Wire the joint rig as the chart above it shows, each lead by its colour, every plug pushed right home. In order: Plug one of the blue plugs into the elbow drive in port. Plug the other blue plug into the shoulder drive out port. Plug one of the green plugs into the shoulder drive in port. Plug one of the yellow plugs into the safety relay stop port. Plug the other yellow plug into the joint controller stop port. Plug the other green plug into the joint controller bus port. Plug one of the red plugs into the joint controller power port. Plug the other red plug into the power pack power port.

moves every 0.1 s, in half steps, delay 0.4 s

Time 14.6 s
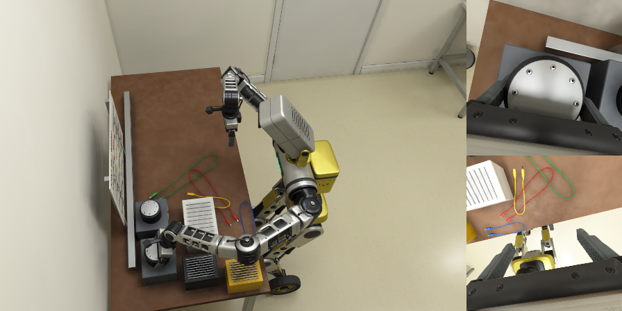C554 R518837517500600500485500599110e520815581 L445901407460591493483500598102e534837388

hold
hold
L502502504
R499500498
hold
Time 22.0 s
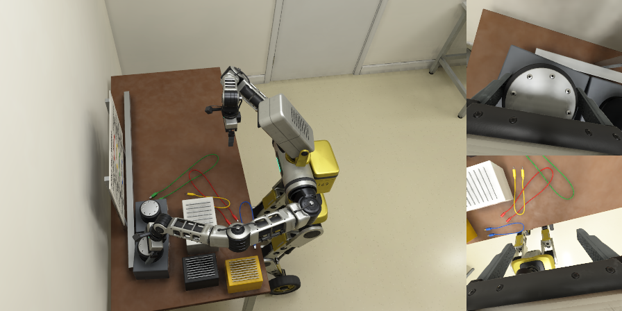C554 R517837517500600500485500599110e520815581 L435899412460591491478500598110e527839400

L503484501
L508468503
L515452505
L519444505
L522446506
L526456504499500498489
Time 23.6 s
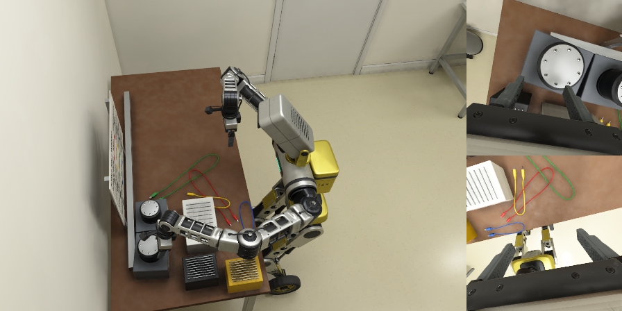C554 R517837517500600500485500599110e520815581 L452881406475597494481501598070e535828389

L540532472503500477500
L535534479502500480491
L526528485502500484500
L518518490502500490500
L511510495
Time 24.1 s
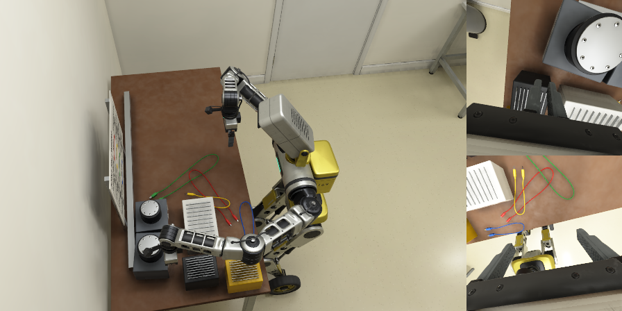C554 R517837517500600500485500599110e520815581 L465885395498600499483500599008e537830385

L504504498499500498500
hold
hold
L499512503
L501526502
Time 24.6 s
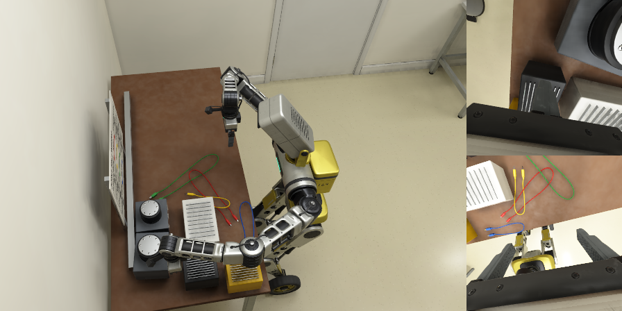C554 R517837517500600500485500599110e520815581 L471891391510599502483500599000e538833384

L501542502e499512498
L501554502
L502558504
L502560504
L502558504
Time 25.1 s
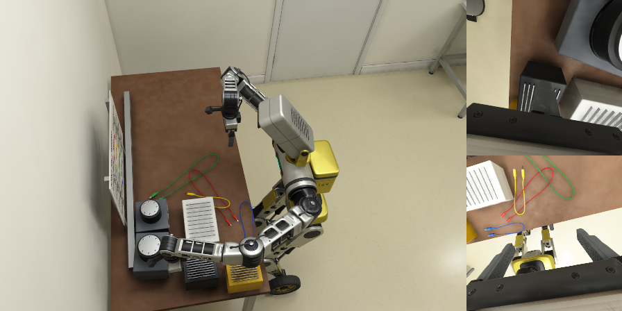C554 R517837517500600500485500599110e520815581 L471894392510599501483500599000e537835385

L503556501500498500500
L502550499
L502542499
L503532501
L503524501
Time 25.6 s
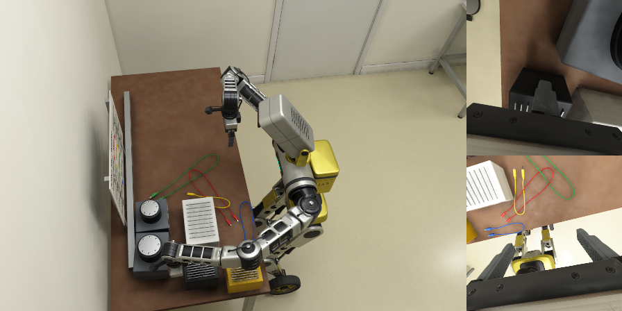C554 R517837517500600500485500599110e520815581 L472909392510599501483500599000e536841385

L503514501
L502508499
hold
hold
hold
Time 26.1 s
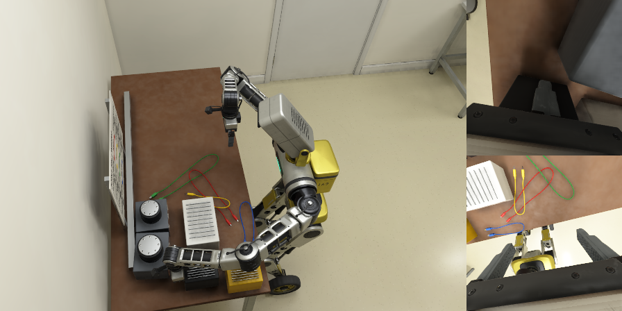C554 R517837517500600500485500599110e520815581 L472919392510599501482501598000e536846386

L504500500
L507498501
L512498502
L516500502
L520502502
L522502502
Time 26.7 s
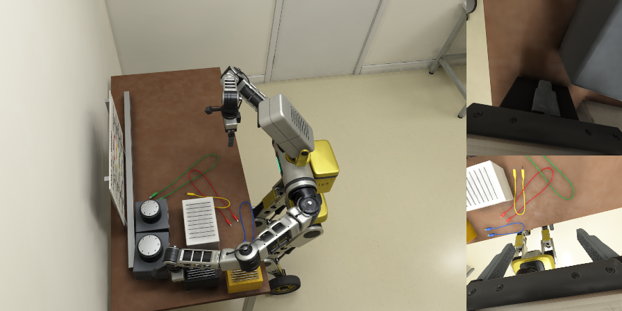C554 R517837517500600500485500599110e520815581 L472920392510599501482500598000e536847385

L522500502
L523500503
L523502503
L523502503
L519500503
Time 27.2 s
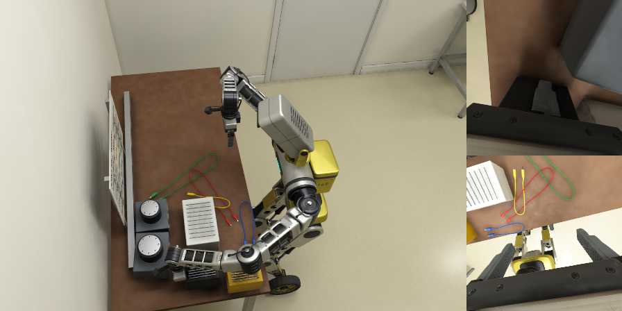C554 R517837517500600500485500599110e520815581 L473920393508600501482500598000e538846383

L519500503
L521500504
L523500503
L522502502
L522502502
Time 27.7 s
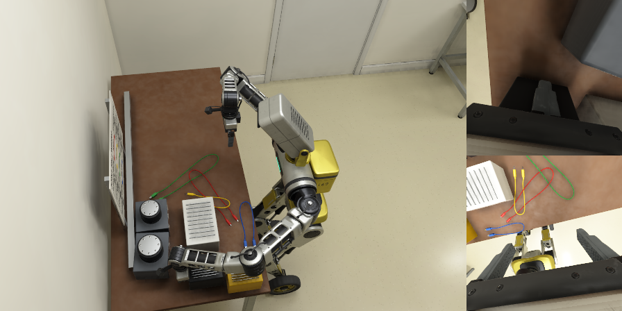C554 R517837517500600500485500599110e520815581 L476920393509600501482500598000e540845381

L520502502
hold
L516500502
hold
hold
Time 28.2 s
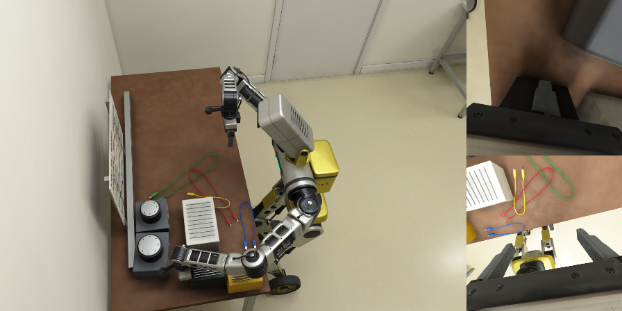C554 R517837517500600500485500599110e520815581 L478920394508600501482500598000e542845379

hold
L502500495504500498500
L494498485505500502500
L494496470507500506500
L498496458509500505500e515496485
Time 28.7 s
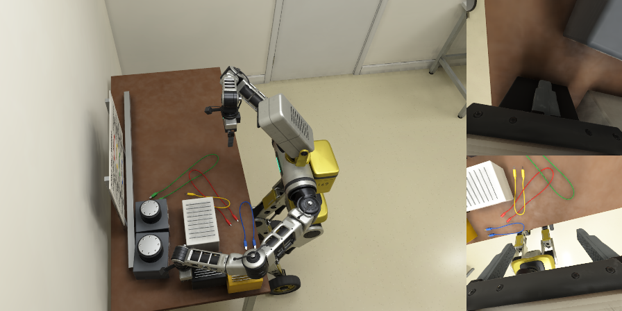C554 R517837517500600500485500599110e520815581 L479920394508600501482500598000e542844378

L503498449509500505500
R501498502 L507498445507500506500
L512500450507500506500
L517502458505500507500
L532502472505500507500
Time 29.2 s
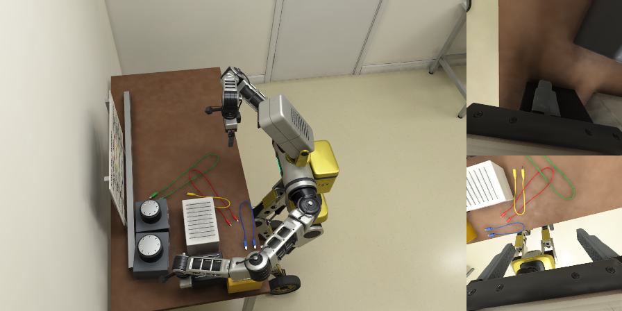C554 R517837517500600500485500599110e520815581 L478920386505600507482494598000e544845376

L548502484505500507500
R499500498 L554500495
L552498506
L552500511
L552500511
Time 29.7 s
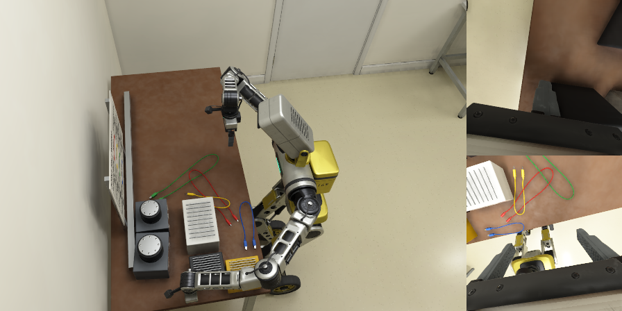C554 R517837517500600500485500599110e520815581 L484920375499599513483487598000e553846370

L554502510
L553502513
L547504513
L537504511
L528502510
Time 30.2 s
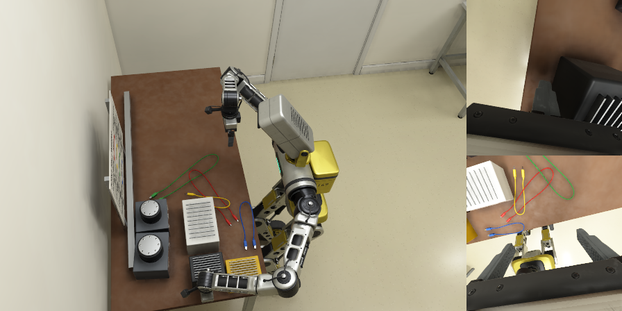C554 R517837517500600500485500599110e520815581 L499920377497599513483486598000e568844362

L519500509
L509500507
hold
hold
hold
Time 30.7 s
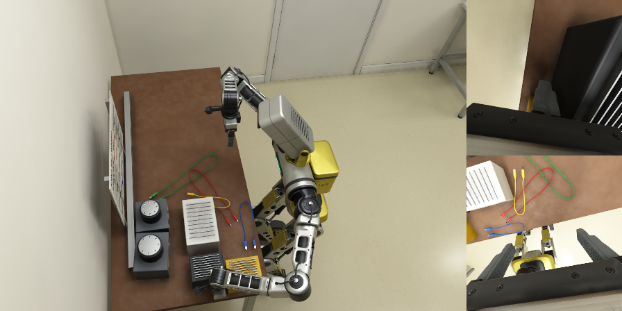C554 R517837517500600500485500599110e520815581 L509921380497599513483486598000e578845359

hold
L499500503
L499500507
L498500510e494492500
L498500510
L498498510
L498500512
L498498516
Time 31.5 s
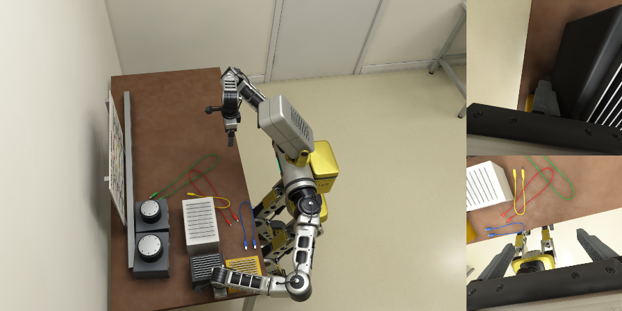C554 R517837517500600500485500599110e520815581 L510921381498599513483486598000e579845359

R501500502 L498498520
L495498524
L493498525
L492498523
L491498521
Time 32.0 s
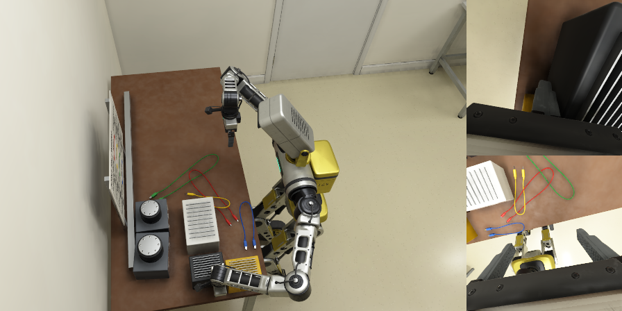C554 R517837517500600500485500599110e520815581 L510920383498599513482487598000e578844359

L491498521
L491498521
L492498523
L491498521
L492498523
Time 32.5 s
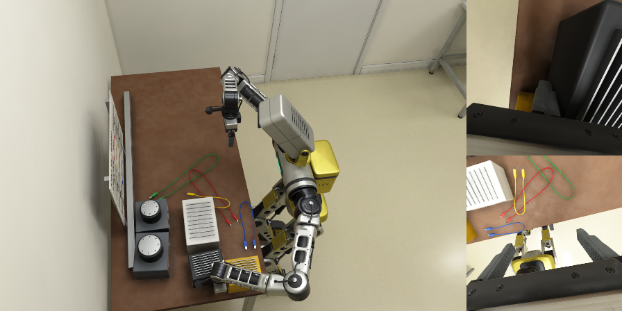C554 R517837517500600500485500599110e520815581 L510920386498599513482487598000e577844360

L495498519
L494498518
L494498516
L494498516
L494498518
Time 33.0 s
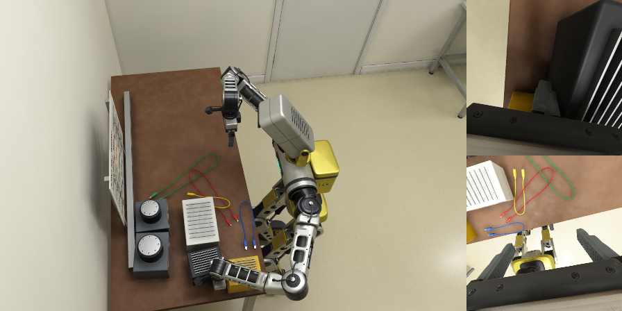C554 R517837517500600500485500599110e520815581 L509920389498599513482487598000e575844360

hold
hold
hold
R499506509 L497486497
R499514518e514504518 L499470487501500502500
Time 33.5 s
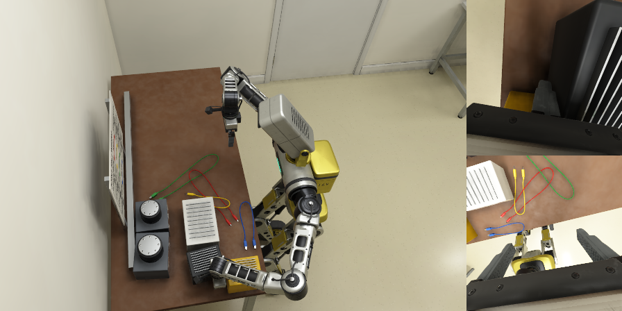C554 R517837517500600500485500599110e520815581 L509920390498599513482487598000e575844360

R502520525e524502531 L503446486498496501500
R505522528e528502536 L506430493495494498500
R504524531e531502537 L506422498493492499500
R504524531e532506536 L508424499493490499500
R507524532500498500500 L509442501493486499500e506484500
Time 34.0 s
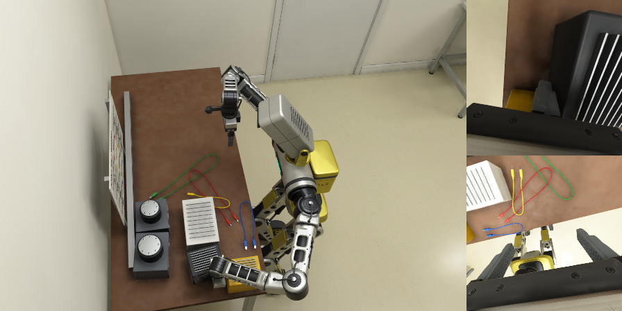C554 R517839520500600500485500599110e521815583 L509916389497599513482487597000e576843360

R505524533 L510466502493482499514
R502526532 L509484507494476500508
R504526531 L512494514496472500509
R504524531 L515496520496470502500
R505526533 L517496525494470502507
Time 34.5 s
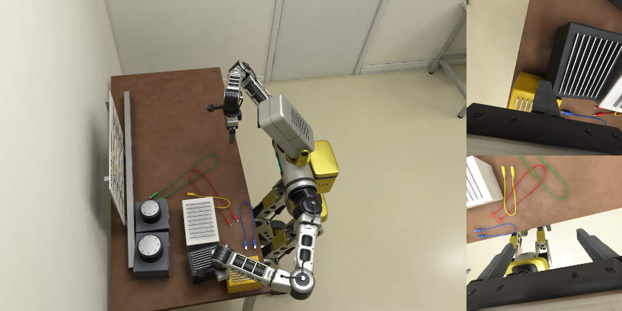C554 R519845528500600500484500599110e529817593 L511897389497600507472493596000e580839359

R505526533 L519496531494470502500
R503524533 L519496535494468502505
R505524533 L522496536494468502500
R504526531 L522498538496470502504
R504526531 L523498540496470502500
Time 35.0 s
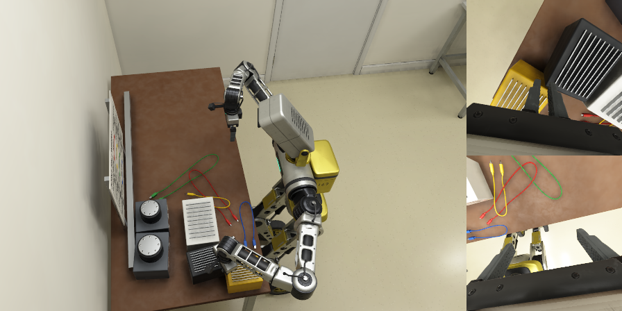C554 R520852537500600500484500599110e535824601 L515896394495600500447497585014e581838359

R505524533 L523498540494470502504e483486505
R505524533 L522498538494468502500
R505524533 L522496538496468502505
R504524531 L522498538496470502500
R506526530500498500500 L522500536494470502500
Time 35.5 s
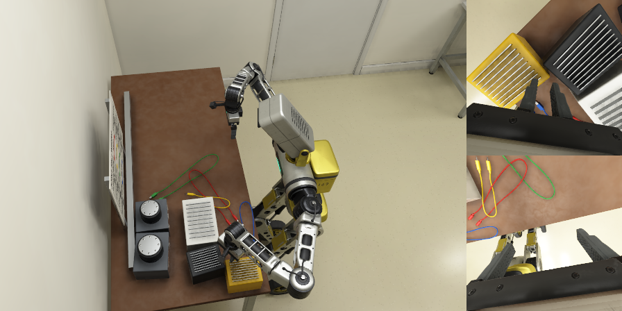C554 R521859545500600500484500599110e543831607 L521895404493600494425499566027e579838359

R504526531 L523504534496468502500
R505526533 L523508534498468501500
R505526533 L523514534497468499500
R505526533 L524520536496468500500
R505526533 L524528536496470500500
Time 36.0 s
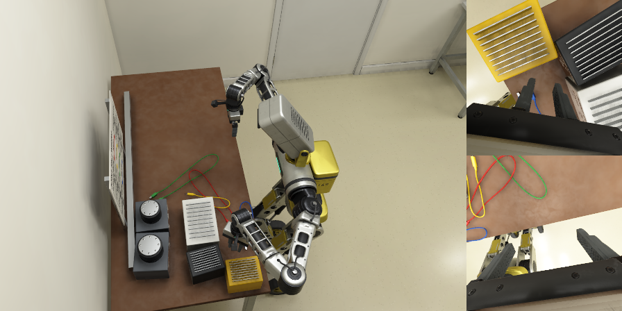C554 R522866554500600500483500599110e554838612 L527894415494599487409500541032e571834362

R505526533 L522534536498470501500
R505526533 L524538536498468501500
R504524531 L523538534496468500500
R504522526 L522536532497472499500e454510530
R505520522e528514499 L518534527498476501500
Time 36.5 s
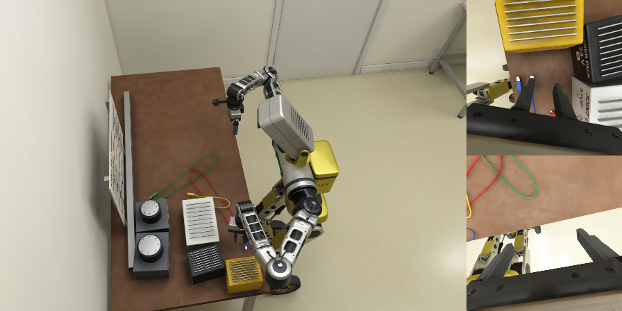C554 R524874563500600500483500599110e565843616 L533900424498598482401501513032e560833367

R503516518 L514526518498482501500
R502510514 L510518513500488500500
L506510508500494500500
R501502502
hold
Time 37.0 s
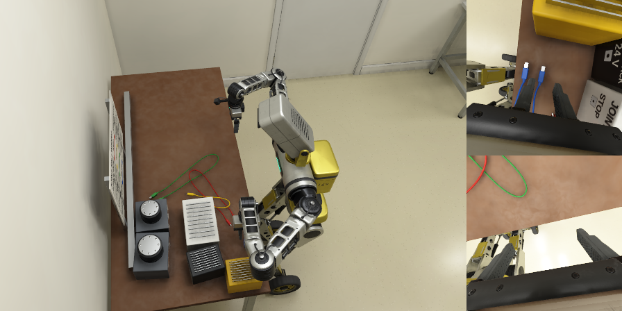C554 R525880570500600499483500599110e575847616 L539910433503598479401500487032e547837374

hold
L499504492503500501503
L500508485507502501500
L503514477510502502494
L503518471512502504493
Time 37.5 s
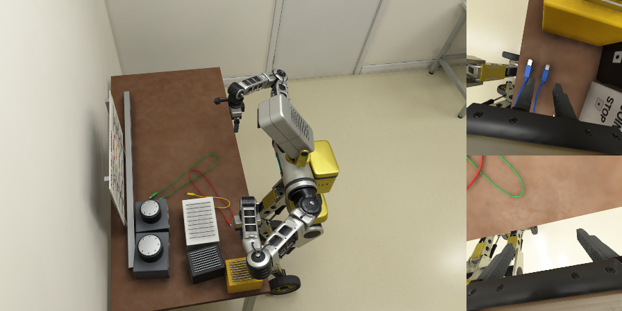C554 R525881572500600500483500599110e578848616 L540912434504598479402500483032e545839376

L502522473514504503500
L502524480513504501500
L500524485513504501500
L500524489514502503500
L500526496510502502500
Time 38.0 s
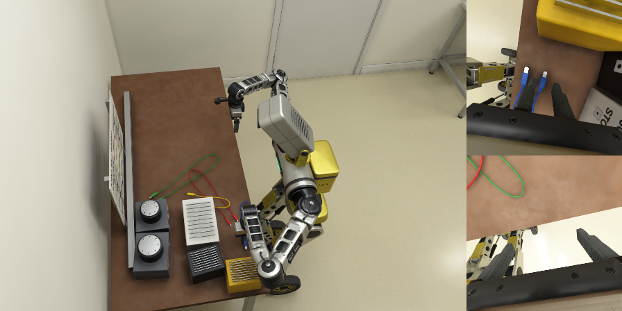C554 R525881572500600500483500599110e578848616 L540915428502599488401500484028e554841369

L500526500507502501503
L500524500
L500524500503500501494
L501520502
L498514501
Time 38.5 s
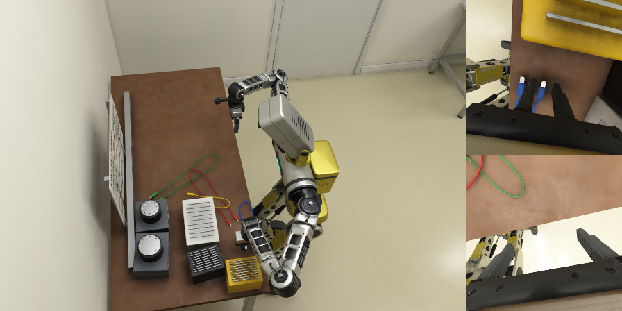C554 R525881572500600500483500599110e578848616 L541922426500600499401500487028e566845363

hold
hold
hold
L503500501500500500487
hold
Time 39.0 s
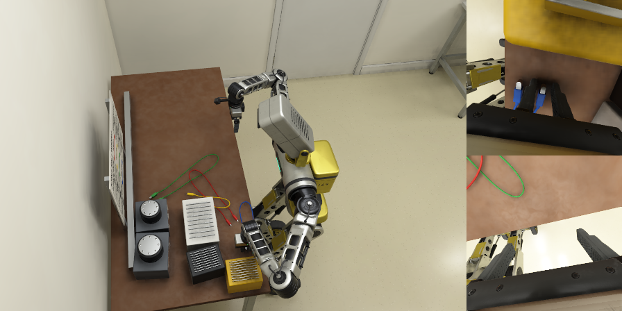C554 R525881572500600500483500599110e578848616 L540927426500600500401500487025e567847363

hold
hold
L500500500500500500488
hold
hold
hold
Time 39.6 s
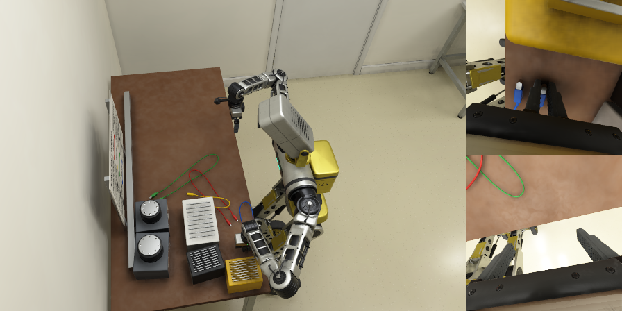C554 R525881572500600500483500599110e578848616 L541927426499600500401500487012e567847363

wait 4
R499500492497500499500 L501484502
R497502482494500500493 L500468504
R492504471492500501500 L494456511e487476505
R491504463489500500495 L491450519497502499500
R490502461487500501500 L487452525498512501500
R488500462487502501496 L480460530501520502500
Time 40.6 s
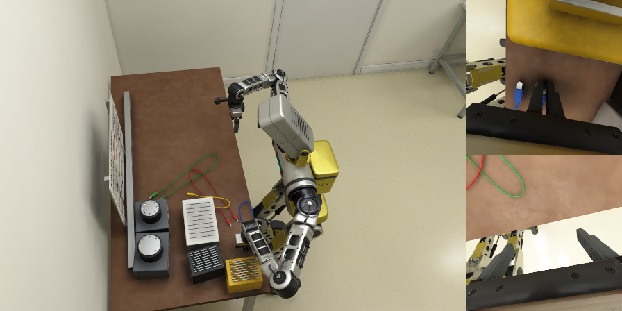C554 R525881571500600499483501599110e577848616 L541926426499600501401500487007e567847363

R488502460489502500500 L472464538501524502500
R488504460488502498495 L465466545501526502500
R490502461487500499500 L462470548502528504500
R491502463487500501496 L461472551502526504500
R490502461487502501500 L460474549502526504500
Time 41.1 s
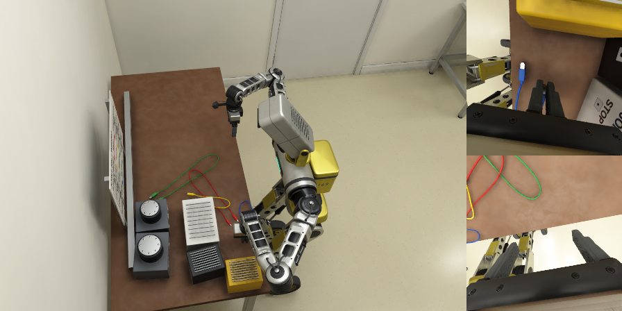C554 R523881562499599489483511598095e573846616 L538914431499600500400499496007e561841365

R489502459487502501495 L461478547500526504500e456480540
R491500458487500501500 L466482544502526506500
R492500460487500501496 L472482542505526507500
R492500460487502501500 L473484539506526510500
R492500460487500501496 L473486539509526511500
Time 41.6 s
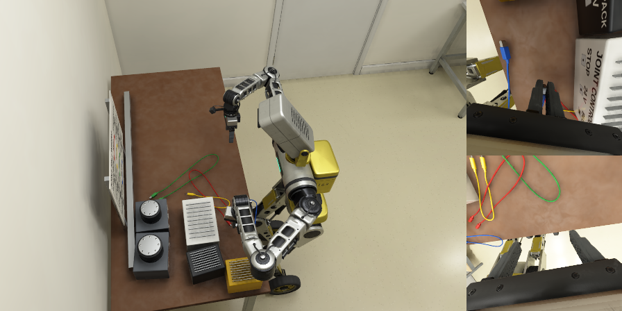C554 R520882551500598478485522596086e566844616 L527905445496600501402496521007e546836375

R490502461487500501500 L476486540509526511500
R488502460487502501495 L478486540509526511500
R490500461487502501500 L478486540509526511500
R490500461489500500496 L479486537509526511500
R490502461489500500500 L479488537509526511500
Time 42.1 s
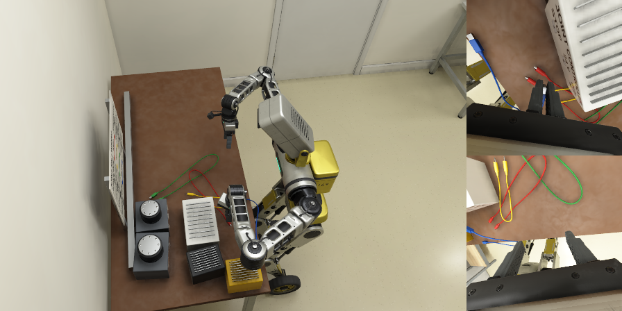C554 R517882540499594467485532593073e560843615 L519901456490599507411487544007e539834383

R490502461487502501495 L480490534508524510500e492496512
R490502461487502501500e482492494 L481492532506524510500
R491500463487500501496 L481492532509526511500
R490500461487500501500 L482494529511526511500
R490502461487502501495 L481496527511524511500
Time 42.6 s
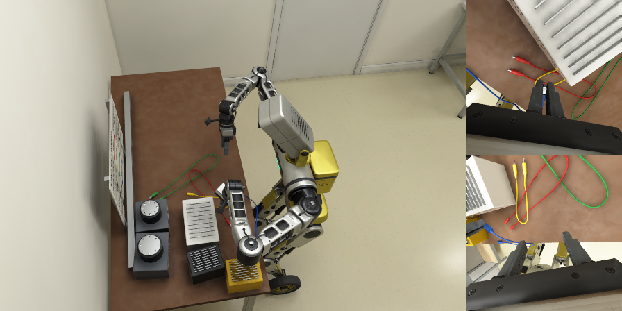C554 R514883528498590457486542589064e554842613 L513897467482597519427474563007e536834386

R490500461487502501500 L480496526513522510500
R490500461487502501496 L482496525516522508500
R489500459487500501500 L482494525518522508500
R489500459489500500496 L481494523519522509500
R490500461489502500500 L481496523520520507500
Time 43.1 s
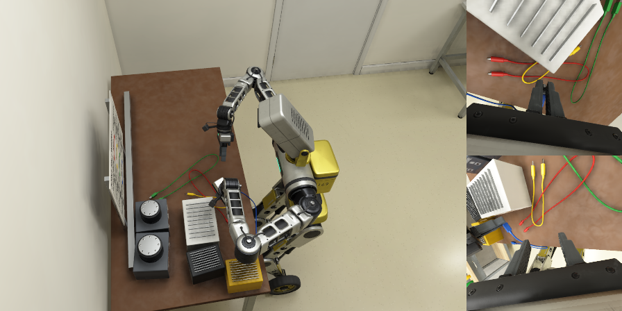C554 R512883518497585447486552584050e548840610 L508895475479593531446462575007e534835388

R489500463487502501495 L482496520520520507500
R489500463487500501500e480496489 L482496518518520508500
R489500463487500501497 L484498518518520508500
R491498467489502500500 L486498514518520508500
R492500471491502499500 L489496511516518506500
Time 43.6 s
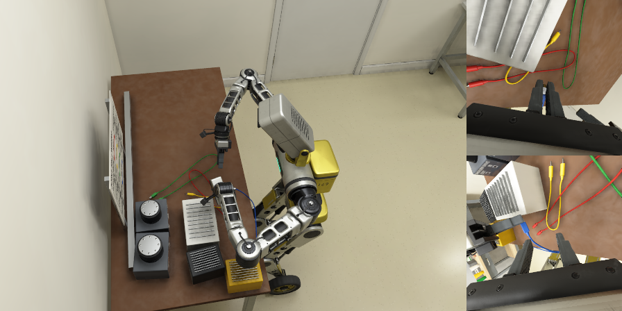C554 R509883507496578438487561578042e540840607 L503894482480584550466446577007e536841386

R493500479494500500500 L494498507510512504500
R496500486494500500500 L495498504506508504500
R500500494
R501502497500500500503
L500500500502500499500
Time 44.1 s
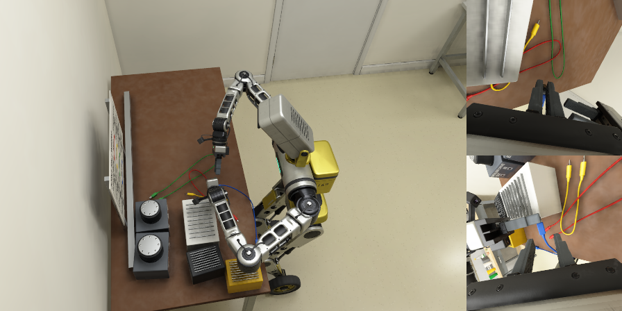C554 R506883497496571430488569571034e534840603 L499893486486573567484432571007e537849384

R500500500500500500495
hold
hold
hold
R500504496
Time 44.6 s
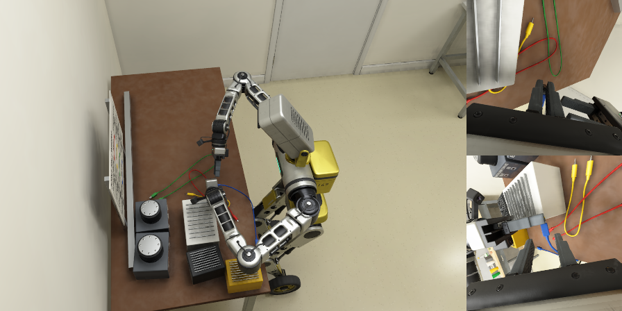C554 R506884495496570428488571570037e533841602 L498893487487571570488429570007e537850384

R501510491
R499516487
R498518486500500500503
R499518483
R499518481500500500494
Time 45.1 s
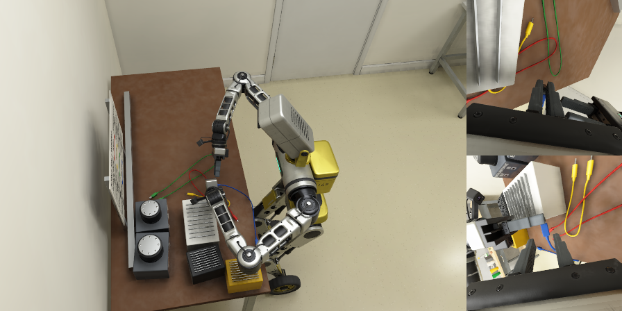C554 R506884495496569428488571569032e533841602 L498893487487570570488429569007e537850384

R497518482
R497516482
R498516484
R498516486
R498512490
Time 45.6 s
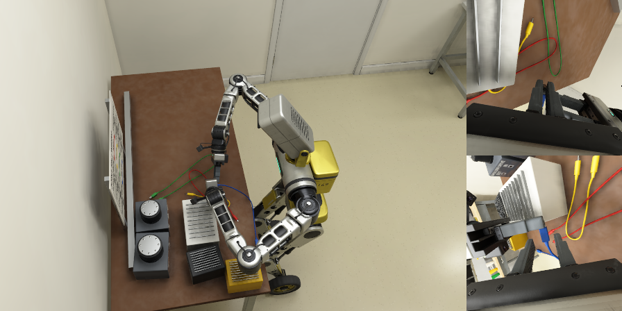C554 R505889490496570428488571569029e529842599 L498893487487570570488429569007e537850384

R497506493
hold
hold
R500500500
hold
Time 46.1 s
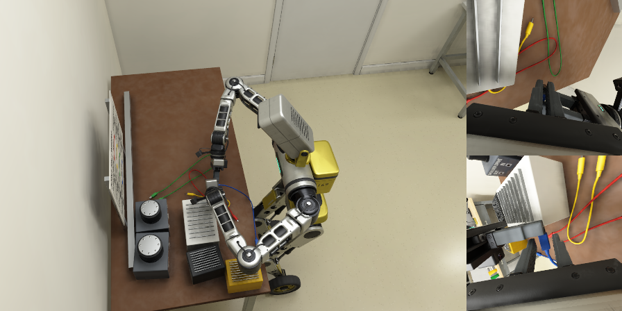C554 R505893486496569428488571569029e525843595 L498893487487570570488429569007e537850384

R500502500501500502471
hold
hold
R500498500
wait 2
L500502500500500500523
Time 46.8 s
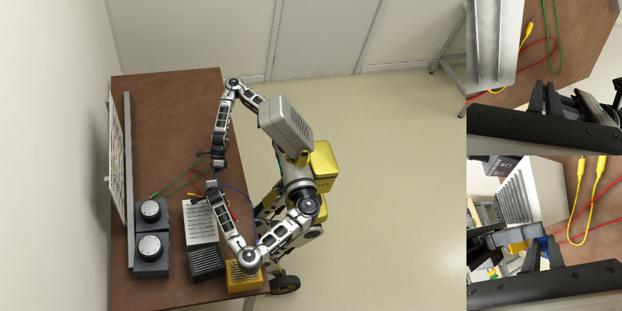C554 R504893486495570429487571570014e524844594 L498893487488570570488429569007e537850384

hold
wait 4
L498492494
L497486488
L498478479
L499476477
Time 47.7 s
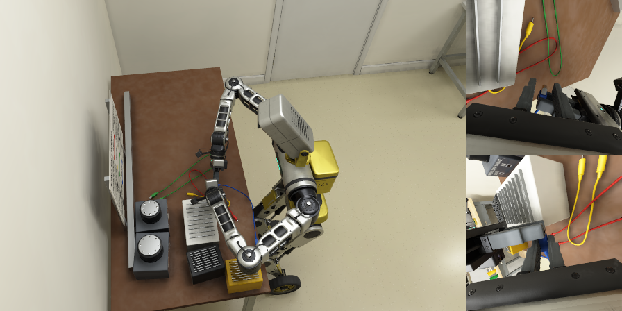C554 R504893486495570428487571570014e524843595 L498893487488570570488429569030e537851384

L499476477
L500478478
L499484483
L500490489
L500494494
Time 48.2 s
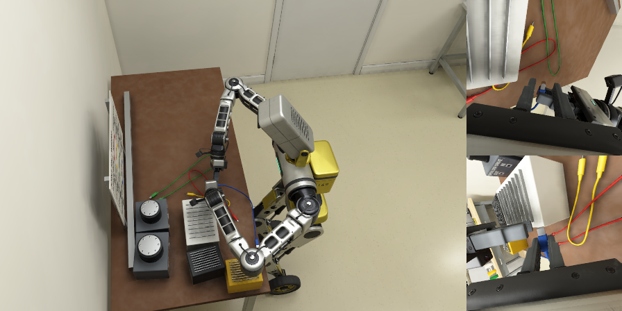C554 R505893486495570428487571570014e524843595 L498888482487570570487429569030e540849381

L499498498
hold
hold
R490500506504500500500 L501500493498500501500
R477498512509502501500 L503498486
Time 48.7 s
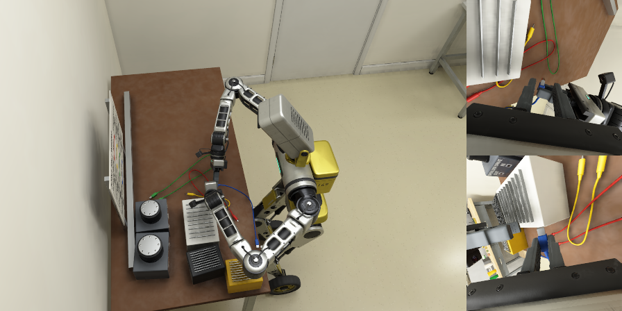C554 R504893486495570428487571570014e524843595 L498885479488570570488429569030e542848379

R464498517516500502500 L504492479e515488485
R455500521521500504500 L506490472498498501500
R451502523521500504500 L505490470
R450502521523500503500 L503490471
R449500519524502505500 L503490471498500501500
R451502512524502505500 L507492471
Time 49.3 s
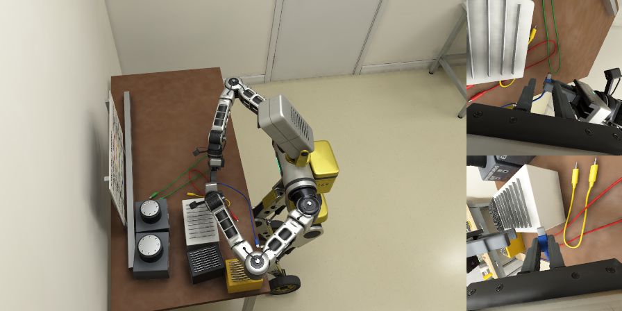C554 R500893488494574433487566574014e523842593 L498884476487571569488430570030e544847377

R452504505521500504500 L507492471498498501500
R451506501521500504500e473480455 L505492470496498502500
R449508497523500503500 L505492470
R448510494521500504500 L506492472
R447514492521500504500 L506492472498498501500
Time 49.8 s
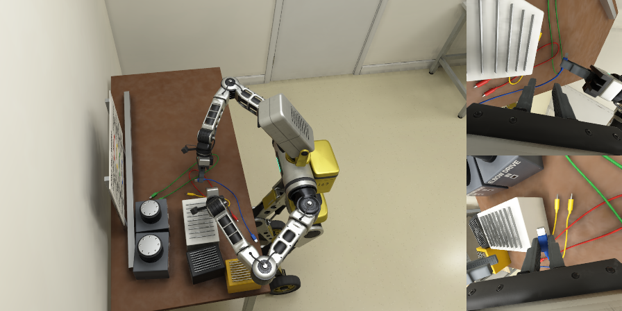C554 R486893493491587451485548587014e518837587 L499881468486572568488431571030e550845372

R447518492522500506500 L506492472
R448520494522500506500 L507492469498500501500
R452522494521500504500 L507492469497500499500
R460522493521500504500 L505490470e522488486
R466522492521500504500 L505490470498498501500
